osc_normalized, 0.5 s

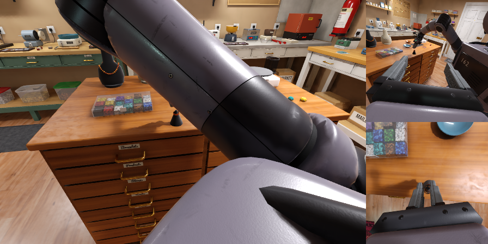R 460 -508 90, 36 -22 -91, -53 -85 -1, 20. L 422 118 272, -16 -99 -7, -99 16 -2, 94. Camera 110 -72 370, 49 -68 -55, -81 -59 0

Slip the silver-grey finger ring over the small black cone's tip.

[-0.005, -0.006, -0.135, 0.000, 0.000, 0.000, 0.99, 0.000, 0.000, 0.000, 0.000, 0.000, 0.000, -1.00]
